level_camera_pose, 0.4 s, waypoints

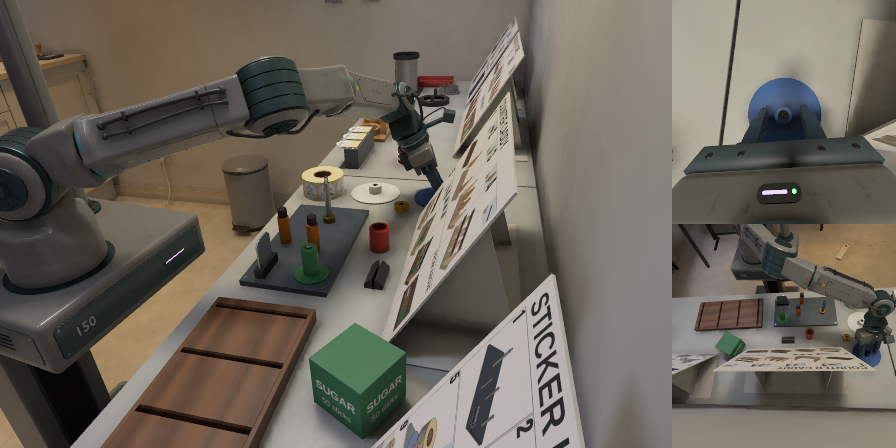R 206 448 957, 46 89 -3, -8 1 -100, 46. Camera 1235, -3 48 88, 100 6 0
R552612489546589497492501400046

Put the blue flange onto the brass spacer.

R552613489546589497492501400046
